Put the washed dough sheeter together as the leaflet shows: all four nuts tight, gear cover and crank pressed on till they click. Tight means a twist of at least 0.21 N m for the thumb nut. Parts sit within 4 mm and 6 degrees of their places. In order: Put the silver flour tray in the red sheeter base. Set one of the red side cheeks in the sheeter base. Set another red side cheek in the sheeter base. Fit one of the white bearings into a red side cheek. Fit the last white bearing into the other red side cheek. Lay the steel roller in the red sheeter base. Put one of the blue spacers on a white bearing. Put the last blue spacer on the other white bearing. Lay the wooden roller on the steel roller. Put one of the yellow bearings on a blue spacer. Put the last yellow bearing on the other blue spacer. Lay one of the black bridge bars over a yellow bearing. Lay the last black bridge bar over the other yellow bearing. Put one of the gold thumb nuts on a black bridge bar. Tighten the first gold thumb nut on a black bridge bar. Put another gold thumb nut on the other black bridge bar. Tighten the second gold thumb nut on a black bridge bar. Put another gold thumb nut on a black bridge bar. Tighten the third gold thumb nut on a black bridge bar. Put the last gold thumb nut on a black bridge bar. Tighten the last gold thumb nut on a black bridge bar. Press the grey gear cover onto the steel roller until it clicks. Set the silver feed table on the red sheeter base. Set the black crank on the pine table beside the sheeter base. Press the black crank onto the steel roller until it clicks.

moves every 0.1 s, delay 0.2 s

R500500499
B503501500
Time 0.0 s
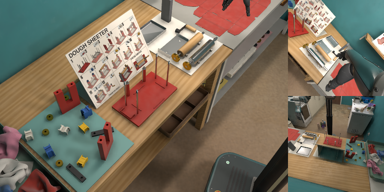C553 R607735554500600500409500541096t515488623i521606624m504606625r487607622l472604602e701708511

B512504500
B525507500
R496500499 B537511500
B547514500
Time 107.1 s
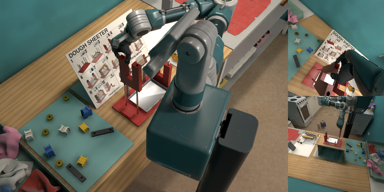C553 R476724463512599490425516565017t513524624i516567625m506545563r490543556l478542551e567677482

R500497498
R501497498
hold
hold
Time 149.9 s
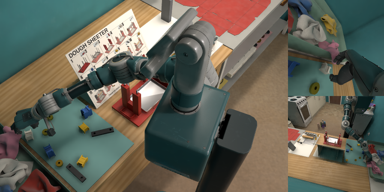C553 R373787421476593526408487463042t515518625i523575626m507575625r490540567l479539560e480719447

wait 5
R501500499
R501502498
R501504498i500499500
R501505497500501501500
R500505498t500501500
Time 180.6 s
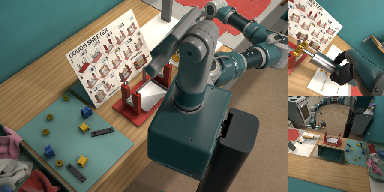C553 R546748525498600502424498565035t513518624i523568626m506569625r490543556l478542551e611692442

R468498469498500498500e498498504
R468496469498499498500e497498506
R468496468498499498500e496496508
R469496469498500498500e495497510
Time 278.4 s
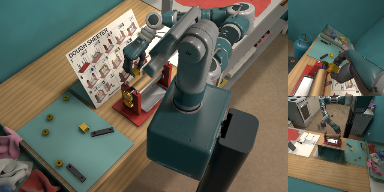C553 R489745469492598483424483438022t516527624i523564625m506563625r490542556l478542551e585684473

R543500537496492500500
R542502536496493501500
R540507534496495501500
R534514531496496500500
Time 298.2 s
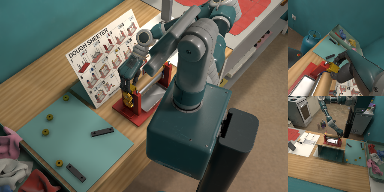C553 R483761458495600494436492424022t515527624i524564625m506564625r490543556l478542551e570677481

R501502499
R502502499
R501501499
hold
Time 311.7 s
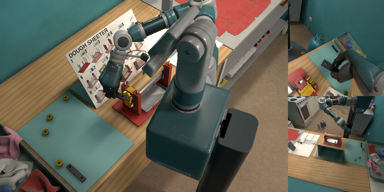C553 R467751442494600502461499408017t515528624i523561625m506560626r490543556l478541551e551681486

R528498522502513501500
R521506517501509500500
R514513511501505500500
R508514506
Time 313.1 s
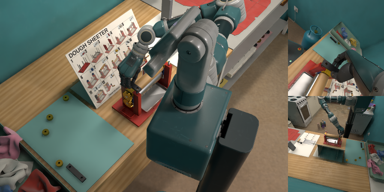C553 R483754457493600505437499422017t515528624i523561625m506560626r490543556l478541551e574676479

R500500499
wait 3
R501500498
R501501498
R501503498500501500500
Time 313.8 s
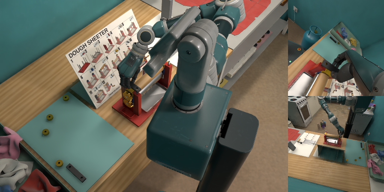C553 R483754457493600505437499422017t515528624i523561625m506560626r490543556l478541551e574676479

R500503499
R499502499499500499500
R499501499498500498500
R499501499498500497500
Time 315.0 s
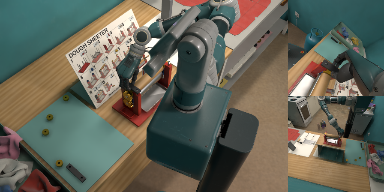C553 R483758457500600499437499423017t515528624i523561625m506560626r490543556l478541551e570678481

R500504498
R500504498
R500504498
R500503498
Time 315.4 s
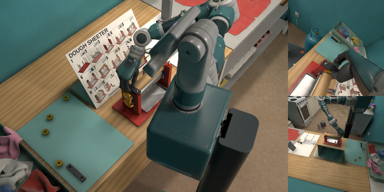C553 R483759457500600499437499423017t515528624i523561625m506560626r490543556l478541551e569678481

hold
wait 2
Rt500508498i500497499m500497499
Rt500501500i500500501m500499500
Rt500499500i500501500m500501500
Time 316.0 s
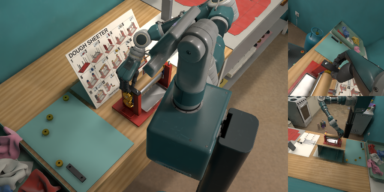C553 R483761457500600499437499423017t515528624i523561625m506560626r490543556l478541551e568678482

Rt500498500i500501500m500502500
Ri500502499m500502499
Rt500498500i500503500m500503500
Rt500493500i500509500m500511500r500499504l500500502
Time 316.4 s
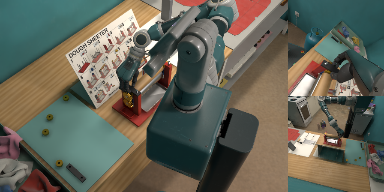C553 R482761457500600499437499423022t515526625i523562625m506562626r490543556l478541551e568678482

Rt500494500i500509500m500510500l500499503
Rt500497500r500498507l501498506
Rr500500504l500499504
Rr500501503l500500503
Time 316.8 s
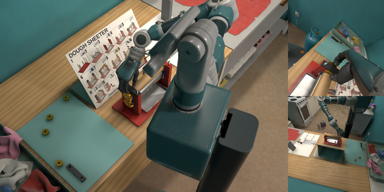C553 R482761457500600499437499423037t515520625i524571625m506572626r490542560l478541553e568678482

Rr500500502l500500502
hold
Rl500500502
Rr500499501
Rl501500501
Rr500499501l501499501
R501497499
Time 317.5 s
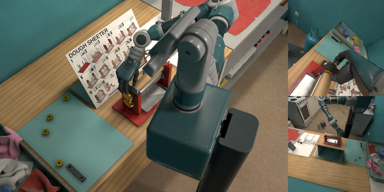C553 R482761457500600499437499423038t515520625i524572625m506573626r490541565l478540559e568678482

R501485499
R500473500
R500477499
R501489499
hold
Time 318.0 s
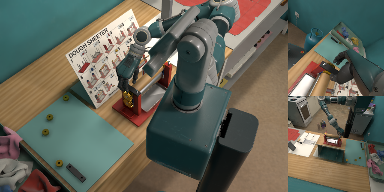C553 R482756457500600499437499423038t515520625i524572625m506573626r490540566l479539560e570677481

R500500499
hold
R500500498
R499499497
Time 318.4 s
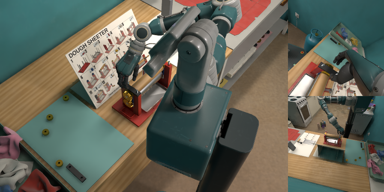C553 R483753458500600499437499423038t515520625i524572625m506573626r490540566l479539560e571677480

R495498491
R490497484
R482496475
R477497469
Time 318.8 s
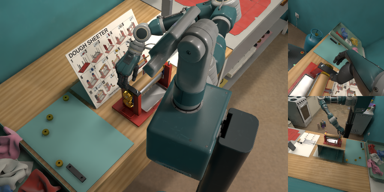C553 R482753457500600499436499423038t515520625i524572625m506573626r490540566l479539560e570677481

R472500462
R472505458e463507511
R472509455
R472511456
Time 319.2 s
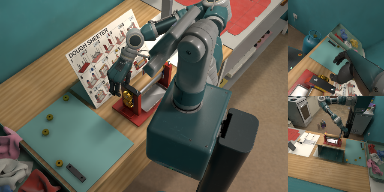C553 R473752445500600499437499423038t515520625i524572625m506573626r490540566l479539560e561680484

R472512454500501501500
R472512454
R472513454
R472515456
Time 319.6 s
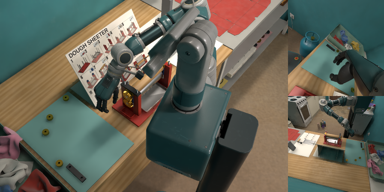C553 R462757428500600499436499423038t515520625i524572625m506573626r490540566l479539560e542684487

R472515456500501500500
R471514455
R471513455500501501500e450519482
R471515457
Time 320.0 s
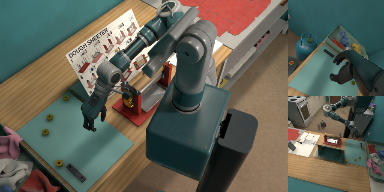C553 R452762412500600499436499423038t515520625i524572625m506573626r490540566l479539560e521691484

R472519460
R474524464
R478532468
R483538473
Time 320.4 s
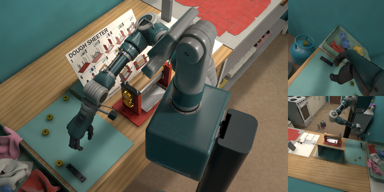C553 R439769393500600499435499424038t515520625i524572625m506573626r490540566l479539560e502699475

R487541478
R488538484e487521479
R490531488
R493523492
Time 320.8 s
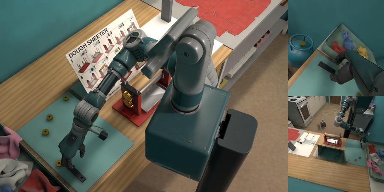C553 R431783382500600499435499424038t515520625i524572625m506573626r490540566l479539560e492710465

R497513495
hold
hold
hold
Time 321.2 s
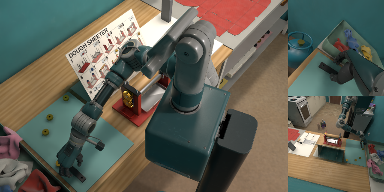C553 R428793378500600499435499424038t515520625i524572625m506573626r490540566l479539560e489715459

hold
R500500499
R500502499
R500504499
R501506499501501500500
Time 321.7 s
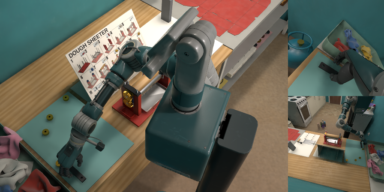C553 R428794378499600499435499424038t515520625i524572625m506573626r490540566l479539560e489716459

R501507499
R500508499
R500507499
R501507499501500499500
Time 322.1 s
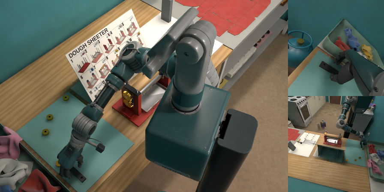C553 R428796379499600500434499425038t515520625i524572625m506573626r490540566l479539560e489717458

R501507499
R500507499
R500507499
R500506499
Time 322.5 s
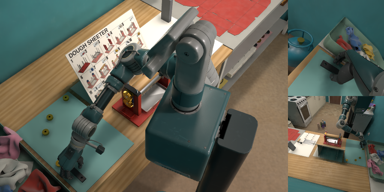C553 R428799379500600500434500424038t515520625i524572625m506573626r490540566l479539560e489718457

R500506499
R500505500
R501500499
hold
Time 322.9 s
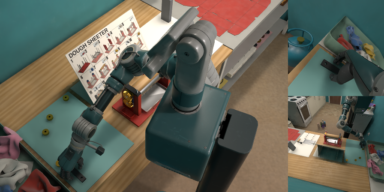C553 R427801379500600500434500425038t515520625i524572625m506573626r490540566l479539560e489719456

Ri500501500
hold
hold
hold
Rt500505500i500496501m500495500
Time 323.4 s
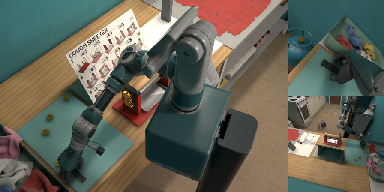C553 R427801379500600500434500424038t515520625i524573625m506573626r490540566l479539560e489719456

Rt500506500
R501501499t500506500i500495500m500494500
Rt500506500i500493500m500494500
Rt500505500i500493500m500494500
Rt500506500i500493500m500494500
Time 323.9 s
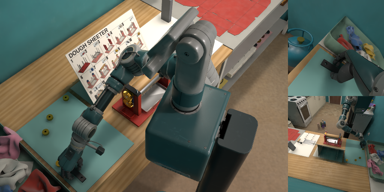C553 R427801379500600500434500424029t515525625i524570626m506568626r490540566l479539560e489719456

Rt500506499i500493499m500494499
Rt500501499i500492499m500499499
Rt500507498i500497499m500497499l500500499
Rt501513497i499496498m500496498r500501498l500500498
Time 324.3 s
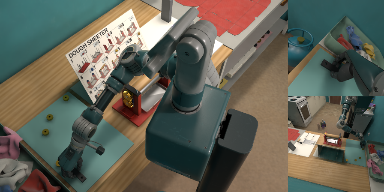C553 R428801379500600500434500425019t515528625i524562626m506562626r490540566l479539560e489719457

Rt502518496i499495498m499494498r500500497l501500497
Rr500500497
R500500498t502515496i499493498m499493497r500500497l501500497
R500499498m500493497r500500497
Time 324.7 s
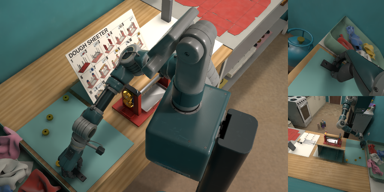C553 R428801379500600500434500425017t515529625i524561626m506562626r490540563l479539557e489719457

R501497498
R501495499r500500497l500500498
R501494499
R501494498500501500500r500501497l500501498
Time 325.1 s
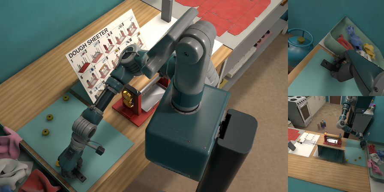C553 R428800379500600500434500424017t515529625i524561626m506562626r490540560l480539555e489719457

R501494498
R500494499
R500495500r499501499l500501499
R500496500
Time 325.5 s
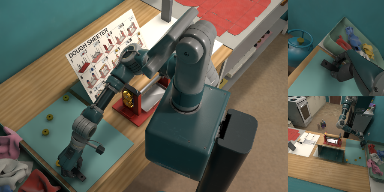C553 R428798379500600500434500425017t515529625i524561626m506562626r491541558l479540553e489719457

hold
Rr500501499l500501499
hold
hold
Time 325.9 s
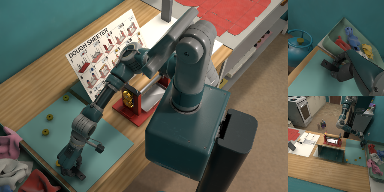C553 R428797379500600500434500425017t515529625i524561626m506562626r490541557l479541552e489718458

hold
R501492499
R501483499
R501472500
R502467501
R506463509
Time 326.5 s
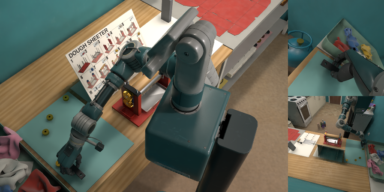C553 R428793379500600500434500425017t515529625i524561626m506562626r490542556l478542551e489716459

R511464517
R518468526501499500500e520473527
R522473532e526473528
R524477536e532474528
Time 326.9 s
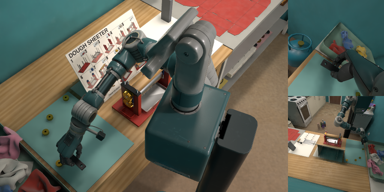C553 R430778384500600500434500425017t515529625i524561626m506562626r490542556l478542551e492709465

R524479536500500500500e535476526
R523478535501500501500
R523477534501499501500
R523477535
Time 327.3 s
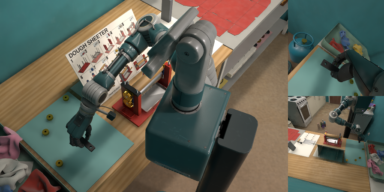C553 R440769399499600501434500425017t515529625i524561626m506562626r490542556l478542551e504699477

R524477536
R524478537501500500500
R525479537
R527483537
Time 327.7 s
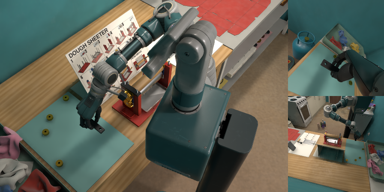C553 R449760414498600502435500424017t515529625i524561626m506562626r490542556l478542551e520690484

R530486537501500500500
R532488536
R532489535
R532491535
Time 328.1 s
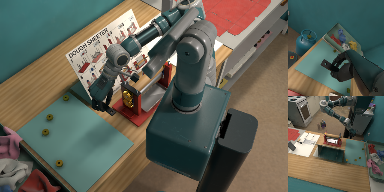C553 R460753430497600503435500424017t515529625i524561626m506562626r490542556l478542551e541684487

R531493536501499500500
R531494537
R531495536501500500500
R532496534i498492497r500501500
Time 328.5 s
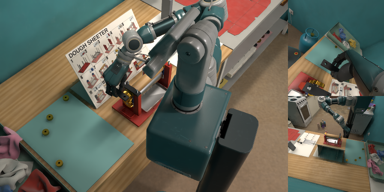C553 R472750445496600503435500424017t515529625i524561626m506562626r490542556l478542551e560680484

R534498533501500501500
R533499534
R533500535e528496485
R533501535e524498486
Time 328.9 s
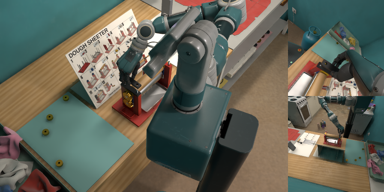C553 R483749458495600504435500424017t515529625i524561625m506562625r490543556l478542551e576676478

R534500535501500500500e522499485
R534499535
R533499535501500500500
R532499536
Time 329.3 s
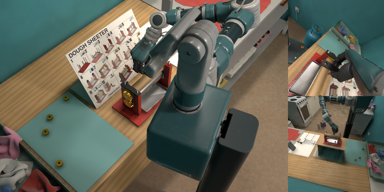C553 R498749475494600505435500424017t515529625i524561625m506562625r490543556l478542551e586675472

R532501536501500501500
R530506533
R526511528
R519512521
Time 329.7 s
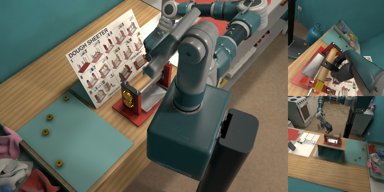C553 R511749490493600506435500424017t515529625i524561625m506562625r490543556l478542551e591674468

R513509515
R507505507
hold
hold
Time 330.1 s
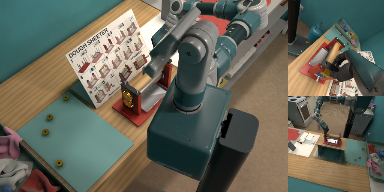C553 R518753499493600506435500424017t515529625i524561625m506562625r490543556l478542551e591674469

hold
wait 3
R499499499
hold
hold
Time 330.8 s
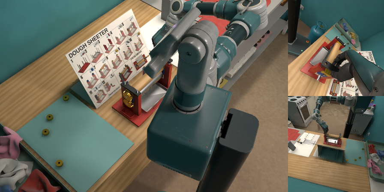C553 R518754499493600506435500424017t515529625i524561625m506562625r490543556l478542551e591674469

hold
R501500499
hold
R502500499
R502500498
hold
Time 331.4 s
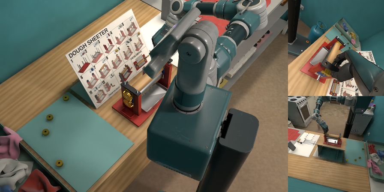C553 R518754499493600506435500424017t515529625i524561625m506562625r490543556l478542551e591674469

hold
R500500499
hold
hold
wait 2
